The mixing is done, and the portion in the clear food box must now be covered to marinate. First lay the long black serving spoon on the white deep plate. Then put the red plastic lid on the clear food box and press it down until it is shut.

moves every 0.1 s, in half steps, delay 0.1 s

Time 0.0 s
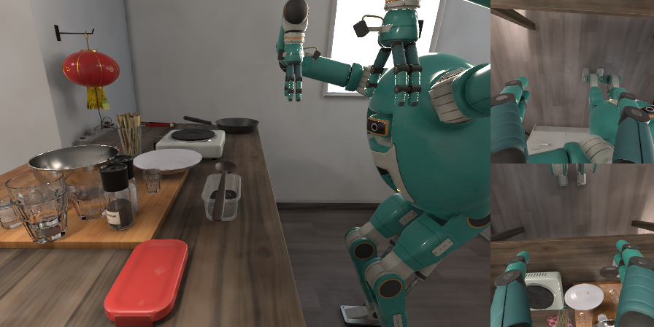C520 R538524476500600500502500400126t500425646i512574647m488574647e546498543 L573515392500600500498500600126t500575645i512426647m488426647e610493338

hold
L487504499500498500500
L465512496500496500500
L440522493501486498500e461516506
L418530490501470498500e453518509
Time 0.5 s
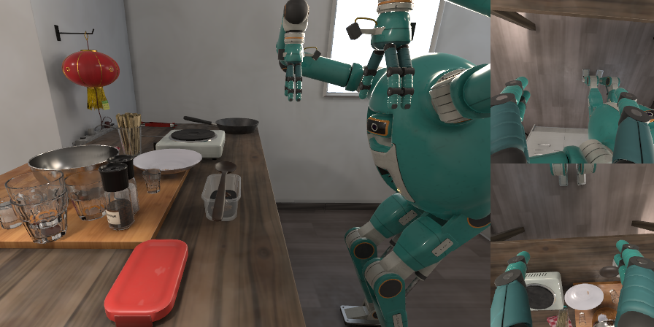C520 R538524476500600500502500400126t500425646i512574647m488574647e546498543 L568517391500600500495500600126t500575645i512426647m488426647e607494338

L408534488502454501500e452516513
L406538488502444501500e453516513
L407540486503438499500e460510514
L404542487503436499500e456510517
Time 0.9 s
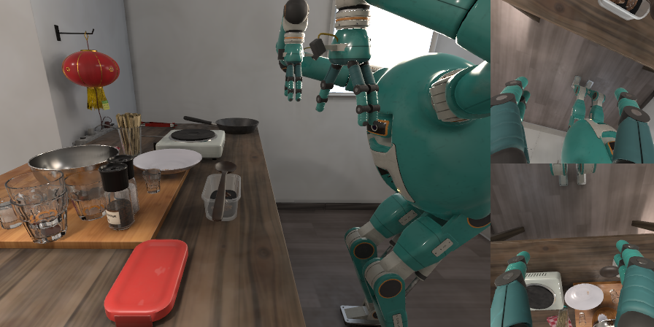C520 R538524476500600500502500400126t500425646i512574647m488574647e546498543 L548524389502600502461499592126t500575645i512426647m488426647e597498340

L402542486500434500500e450514521
L400542485500434500500e449512525
L398542484502436501500e447512528
L397540482502436501500
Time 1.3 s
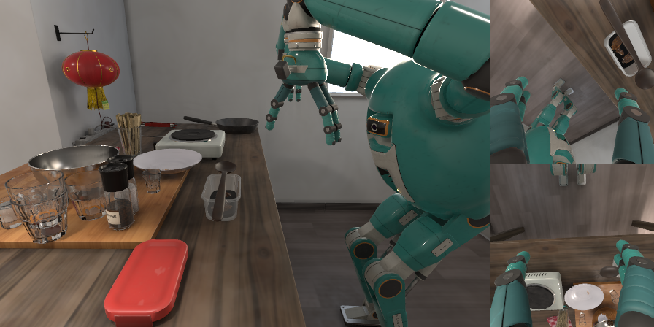C520 R538524476500600500502500400126t500425646i512574647m488574647e546498543 L524535385502600504419500559126t500575645i512426647m488426647e583502346

L398542480502434501500
L400546481502434501500
L404550482502440501500
L407554484500448500500
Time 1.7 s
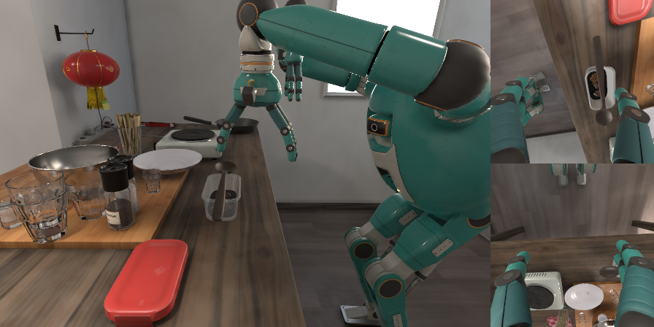C520 R538524476500600500502500400126t500425646i512574647m488574647e546498543 L503544381501600507401500516126t500575645i512426647m488426647e571507355

L421554487500464500500
L440548493499480502500
L463532496499492502500
hold
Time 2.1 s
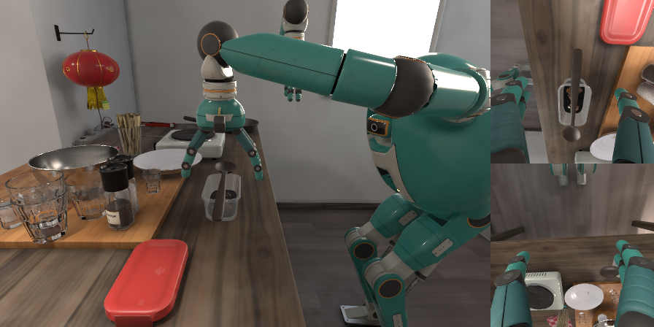C520 R538524476500600500502500400126t500425646i512574647m488574647e546498543 L490554379501600507400501498126t500575645i512426647m488426647e562511364

hold
L500500500
Lt500499500i500501500m500501500
L500510500t500491500i500509500m500509500
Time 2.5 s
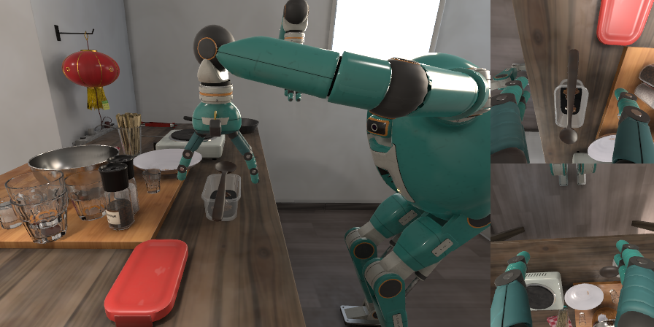C520 R538524476500600500502500400126t500425646i512574647m488574647e546498543 L490554379500600507400500498126t500575645i512426647m488426647e562511364

L502524501t500488500i500512500m500512500
L502536501t500489500i500511500m500511500
L500544500502502501500t500492500i500511500m500511500
L499548497t500493500i500511500m500511500
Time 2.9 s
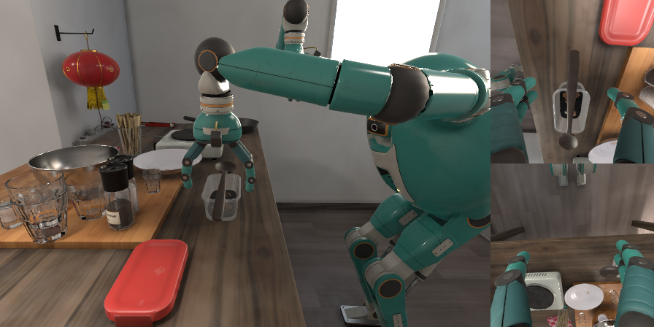C520 R538524476500600500502500400126t500425646i512574647m488574647e546498543 L490562379500600507400500498104t500562646i512440647m488440647e563514363

L498546499t500494500i500511500m500511500
L499540502t500494500i500511500m500511500
L501530503t500494500i500511500m500511500
L499518502t500493500i500511500m500511500
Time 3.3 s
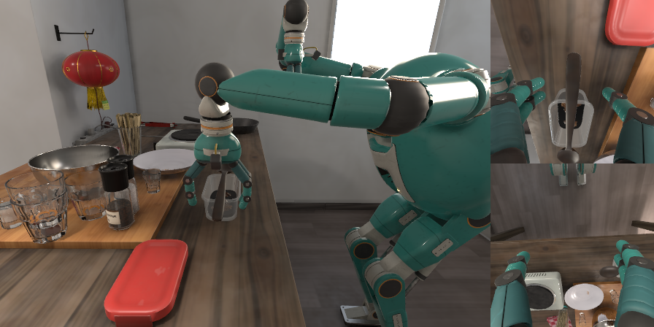C520 R538524476500600500502500400126t500425646i512574647m488574647e546498543 L490570379500600507400500498083t500554646i512454647m488454647e563518362

L500506500t500492500i500511500m500511500
Lt500491500i500512500m500512500
Lt500491500i500512500m500512500
Lt500491500i500505500m500505500
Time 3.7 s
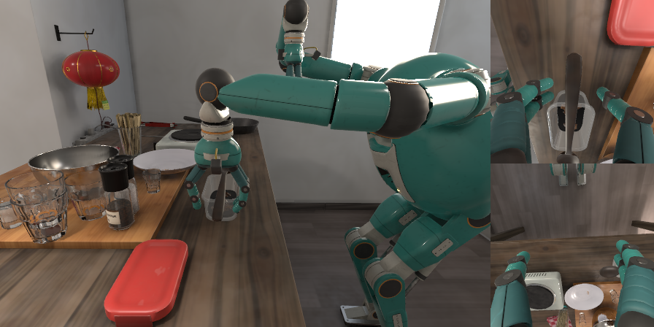C520 R538524476500600500502500400126t500425646i512574647m488574647e546498543 L490571379500600507400500498063t500545646i512466647m488466647e563518362

Lt500490500i500506500m500506500
Lt500489500
Lt500498499i500503499m500503499
Lt500491498i500509498m500509498
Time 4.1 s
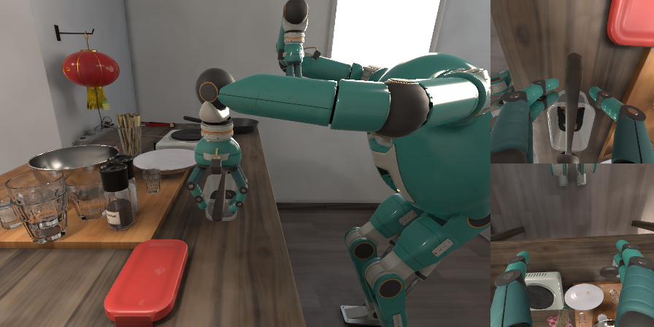C520 R538524476500600500502500400126t500425646i512574647m488574647e546498543 L490571379500600507400500498043t500533646i512473647m488473647e563518362

Lt500494500i500503500m500503500
Lt500495500i500504500m500504500
Lt500496501i500503501m500503501
Lt500495500i500504500m500504500
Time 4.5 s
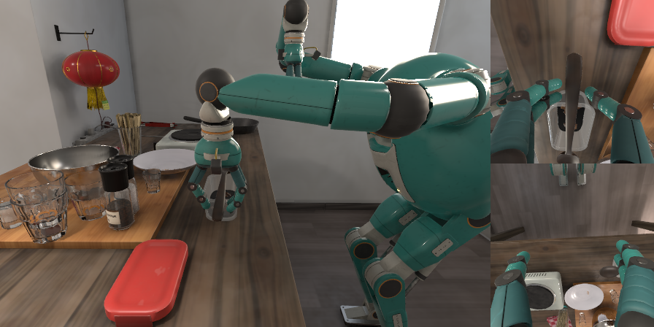C520 R538524476500600500502500400126t500425646i512574647m488574647e546498543 L490571379500600507400500498033t500528645i512477646m488477646e563518362

Lt500495500i500505500m500505500
Lt500495500i500505500m500505500
Lt500495500i500505500m500505500
Lt500495500i500505500m500505500
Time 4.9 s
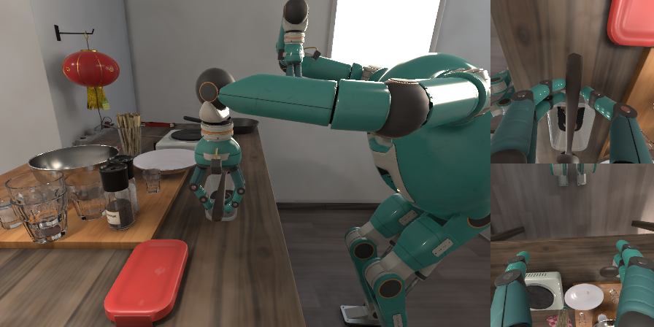C520 R538524476500600500502500400126t500425646i512574647m488574647e546498543 L490571379500600507400500498022t500522646i512483647m488483647e563518362

Lt500497500i500505500m500505500
Lt500495498i500504499m500504499
Lt500486494i500509496m500509496
Lt500479490i500514493m500514493
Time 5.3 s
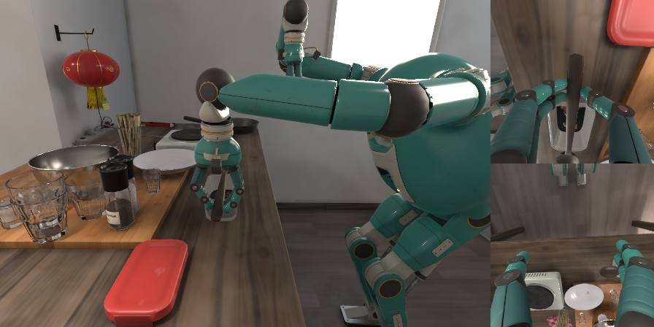C520 R538524476500600500502500400126t500425646i512574647m488574647e546498543 L490571379500600507400500498018t500520646i512485647m488485647e563518362

Lt500479491i500516493m500515493
Lm500516493
Lt500487495m500515494
Li500511496
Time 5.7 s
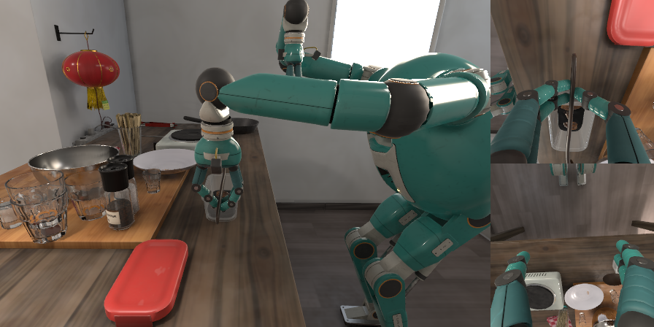C520 R538524476500600500502500400126t500425646i512574647m488574647e546498543 L490571379500600507400500498001t500509641i512491644m488491644e563518362

hold
Lt500489496i500512496
Li500512495m500513495
hold
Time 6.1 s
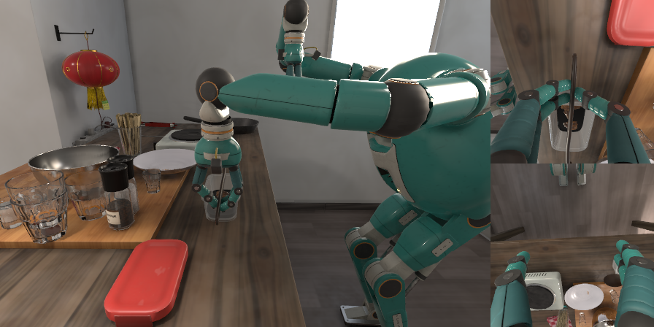C520 R538524476500600500502500400126t500425646i512574647m488574647e546498543 L490571379500600507400500498001t500510642i512492645m488491645e563518362

L499498502t500488495m500514495
L499494502
L500484500
L503474499t500486494i500513494m500515493
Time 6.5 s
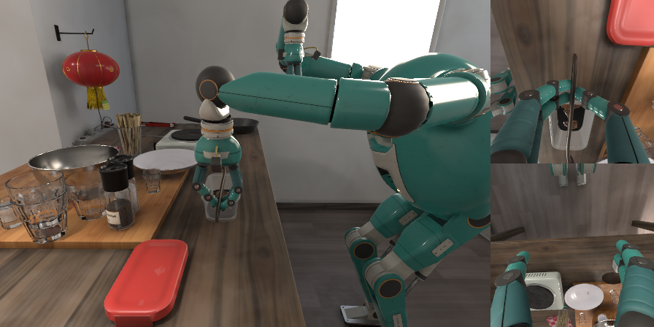C520 R538524476500600500502500400126t500425646i512574647m488574647e546498543 L490569379500600507400501499001t500510643i512492645m488492646e563518362

L500466500
L500464500
L500468500
L501472498
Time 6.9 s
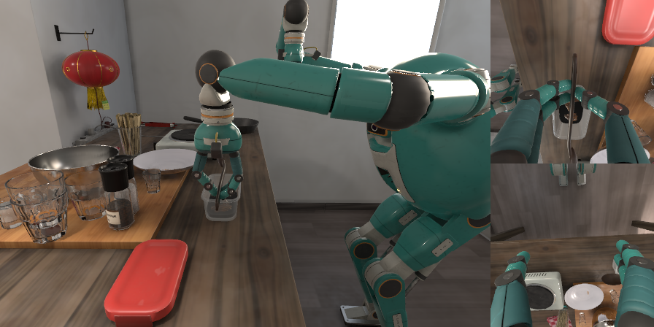C520 R538524476500600500502500400126t500425646i512574647m488574647e546498543 L490562379500600507400500499001t500510643i512492645m488492646e563514363

L501484498
L500494500
hold
hold
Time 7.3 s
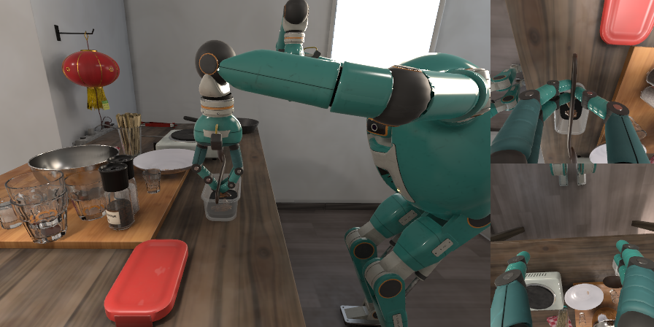C520 R538524476500600500502500400126t500425646i512574647m488574647e546498543 L490560379500600507400500498001t500510643i512492645m488492646e563513363

L500498517500498500500
L501498535500496500500
L502494555500486500500
L501490567499476497500i500513495m500515492
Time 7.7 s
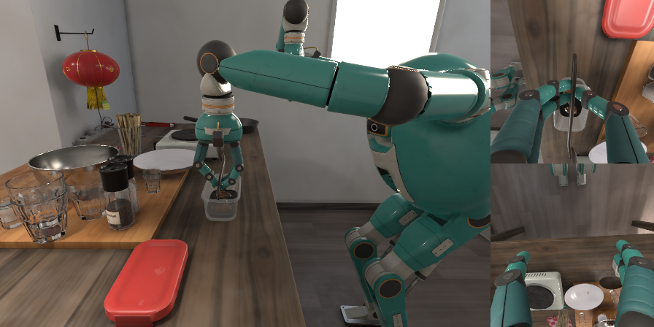C520 R538524476500600500502500400126t500425646i512574647m488574647e546498543 L490559386500600507400500493001t500510643i512492645m488492646e562514364

L500488575500464496500
L500488575501456492500
L500488575503452486500
L500488574508452481500
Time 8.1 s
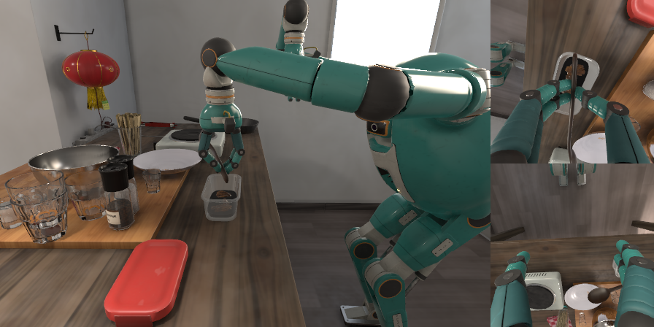C520 R538524476500600500502500400126t500425646i512574647m488574647e546498543 L490557402504600508407507464001t500510643i512493645m488492645e557513372

L498492573511452479500
L497496572514452476500
L496498574521452474500
L496498574526452474500
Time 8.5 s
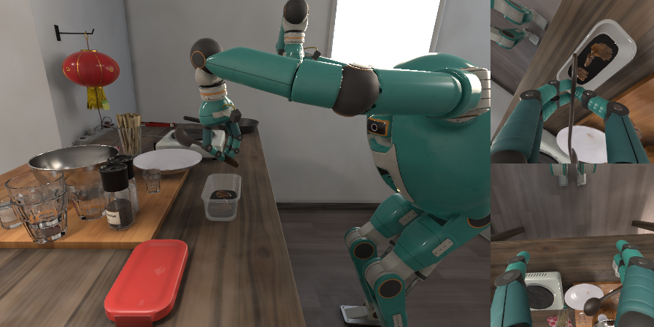C520 R538524476500600500502500400126t500425646i512574647m488574647e546498543 L490556416515597519425524438001t500510644i512493645m488492645e552513382

L495502571533452472500
L494504573539452473500
L493510571545452475500
L491514570550452479500
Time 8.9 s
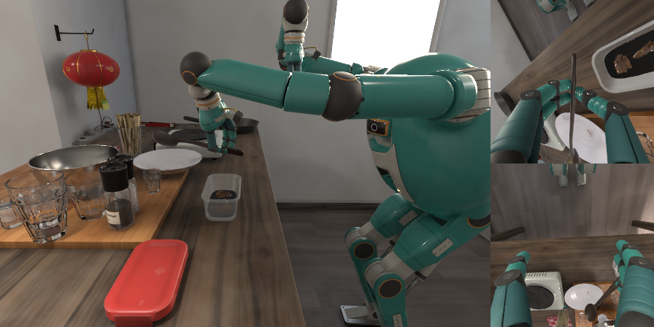C520 R538524476500600500502500400126t500425646i512574647m488574647e546498543 L489556435521581554463558428001t500510644i512493645m488493645e549519389

L491518570552450484500
L489518569550452488500
L485516569540460492500
L481516568528470496500
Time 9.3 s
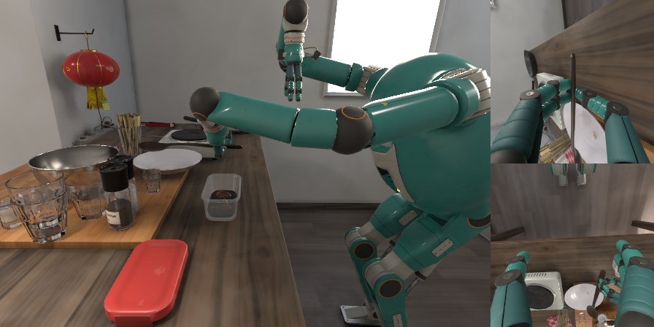C520 R538524476500600500502500400126t500425646i512574647m488574647e546498543 L486559451505556583493583444001t500511644i512492646m488493645e554535382

L484516556517482500500
L489514539508490501500
L494508519
L499504508i500514493
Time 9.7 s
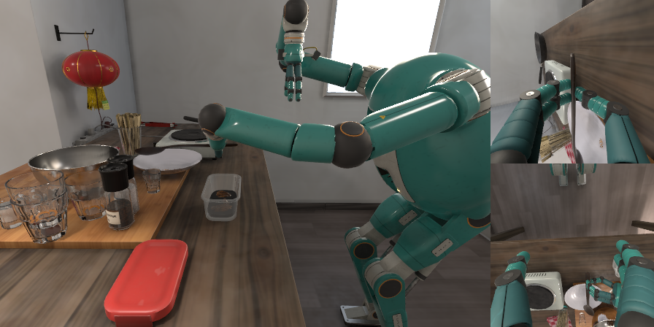C520 R538524476500600500502500400126t500425646i512574647m488574647e546498543 L483562460497549587498587451001t500511644i512492646m488494645e554540383

hold
hold
L501514509503500503500
L501530518506500507500
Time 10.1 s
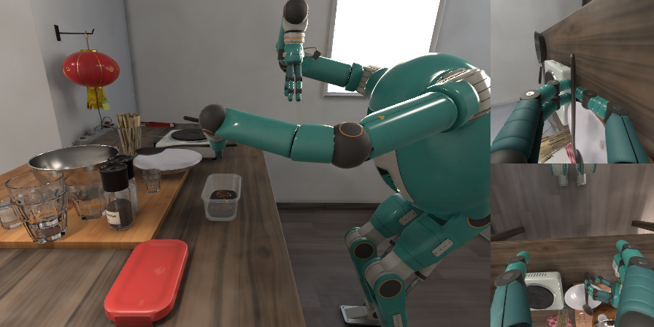C520 R538524476500600500502500400126t500425646i512574647m488574647e546498543 L483563461497549587497587451001t500511644i512492645m488493645e554541384

L502540520508500507500
L502538516506500507500
L503534510
L500524504
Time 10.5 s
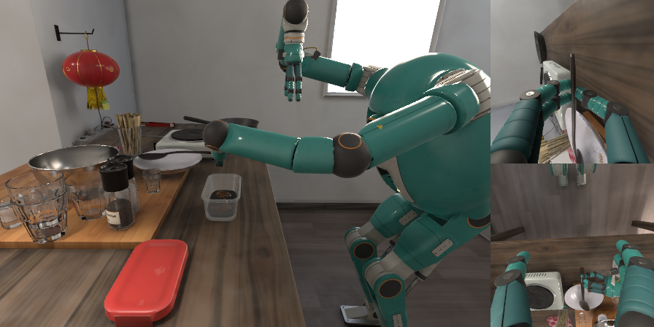C520 R538524476500600500502500400126t500425646i512574647m488574647e546498543 L483570465495545589494589455001t500511644i512492645m488494645e556546386

hold
L500504500
hold
hold
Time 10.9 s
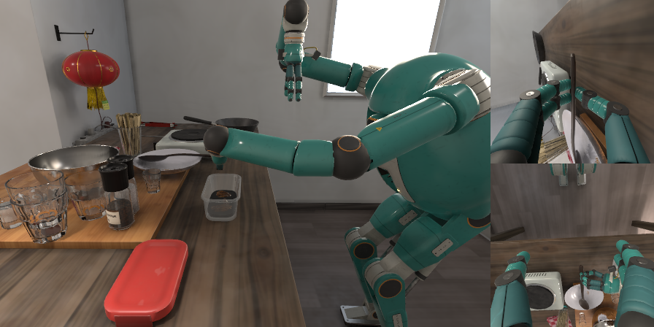C520 R538524476500600500502500400126t500425646i512574647m488574647e546498543 L483573465495545589494589455001t500511644i512492645m488494645e556547386

Lt500489495i500511495m500510495
Lt500496499i500504499m500503499
Lt500501500i500499500m500499500
Lt500502500i500498500m500498500
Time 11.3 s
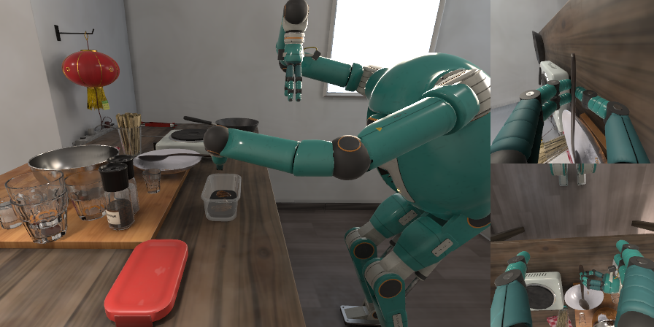C520 R538524476500600500502500400126t500425646i512574647m488574647e546498543 L483573465495545589494589455003t500512644i512491646m488493645e556547386

Lt500503500i500497500m500497500
Lt500504500i500496500m500496500
Lt500514500i500485500m500485501
Lt500521500i500478500m500477501
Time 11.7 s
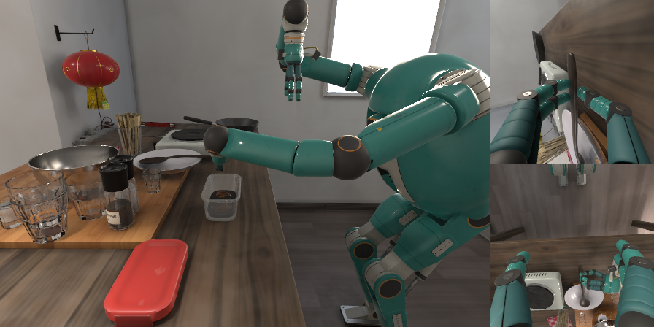C520 R538524476500600500502500400126t500425646i512574647m488574647e546498543 L483573465495545589494589455015t500518645i512486646m488487645e556547386

Lt500526501i500474501m500474502
Lt500527501i500471501m500470501
Lt500526500i500471500m500470500
Lt500528499i500474499m500470499
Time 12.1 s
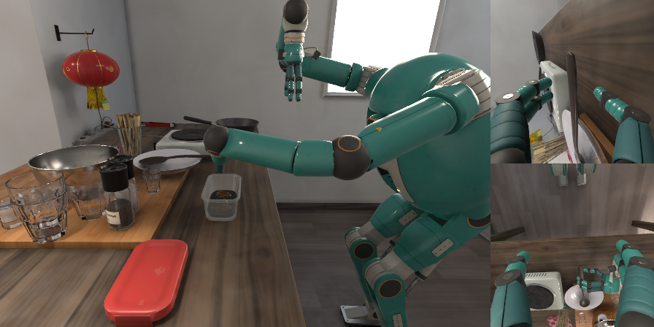C520 R538524476500600500502500400126t500425646i512574647m488574647e546498543 L483573465495545589494589455072t500546646i512457648m488458648e556547386

Lt500521500i500480500m500476499
Lt500514500i500486500
Lt500513498i500491499
hold
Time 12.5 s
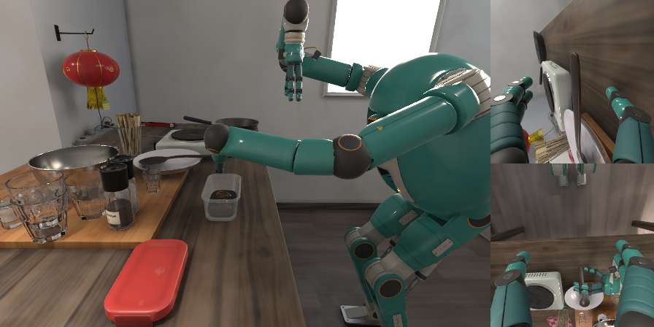C520 R538524476500600500502500400126t500425646i512574647m488574647e546498543 L483571465495545589493589455115t500563648i512431647m488429647e556547386

Lt500516495
Lt500517494i500499500
hold
Lt500516493
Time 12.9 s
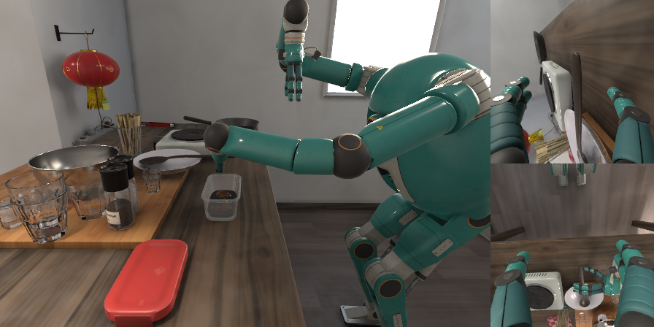C520 R538524476500600500502500400126t500425646i512574647m488574647e546498543 L484571465495545589493589455119t500565647i512428646m488429647e556547386

Lt500516493
Lt500517494
L498514495
L499514491
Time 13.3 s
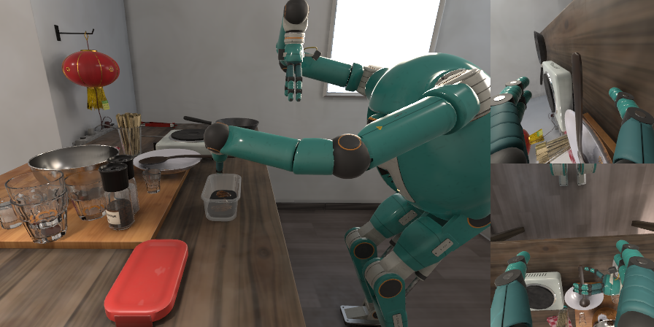C520 R538524476500600500502500400126t500425646i512574647m488574647e546498543 L484571465495544589493589455121t500567646i512428646m488429647e556547386

L499512487
L500506474
L501494461
L498468452t500514494
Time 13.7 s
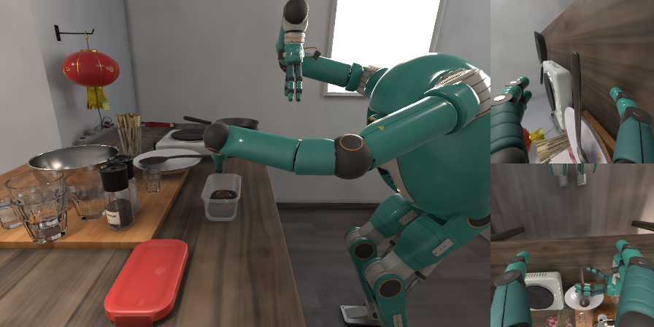C520 R538524476500600500502500400126t500425646i512574647m488574647e546498543 L484570462495545589493589455124t500570646i512428646m488429647e556547385

L496440446497500501500
L497410449488506514500t500499500
L499402450473512528500t500493504
L494422439460520540500t500492504
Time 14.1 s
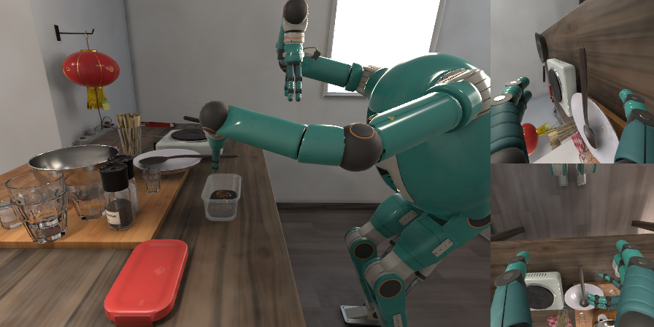C520 R538524476500600500502500400126t500425646i512574647m488574647e546498543 L483553450493553585482583447126t500578643i512428646m488429647e556535376

L492452425451528547500
L491476416446534547500t500497501
L490492414445536545500
L490502414445540540500
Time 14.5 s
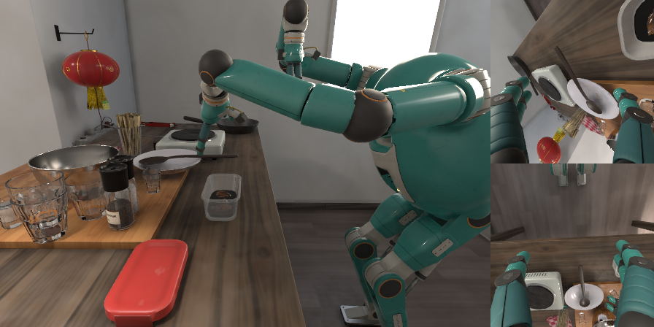C520 R538524476500600500502500400126t500425646i512574647m488574647e546498543 L481547434489575565449551431126t500573645i512428646m488429647e556523374

L490504414443544535500
L490506414441546528500
L492506415441548523500
L489508416440550519500
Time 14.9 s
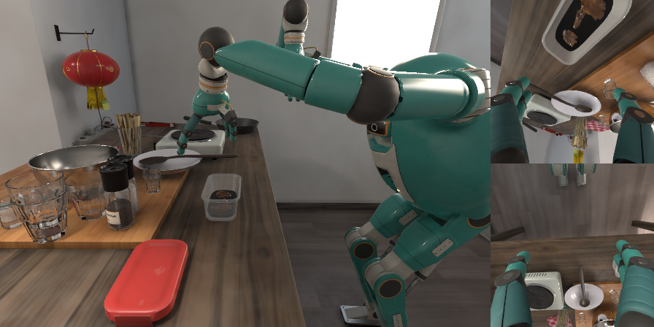C520 R538524476500600500502500400126t500425646i512574647m488574647e546498543 L479548412483594529416502445126t500572645i512428646m488429647e557513372

L485510416441552513500
L482516417441552506500
L482522422441554502500
L485524420439554497500
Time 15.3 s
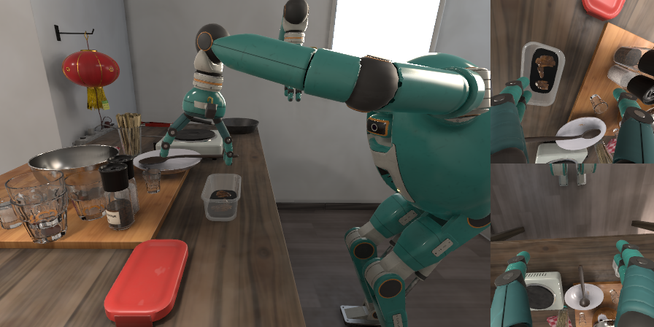C520 R538524476500600500502500400126t500425646i512574647m488574647e546498543 L475551395482598497404482480126t500572645i512428646m488429647e556510374

L486524419438552492500
L482534413443546486500
L477542408450540484500
L473546407466526488500
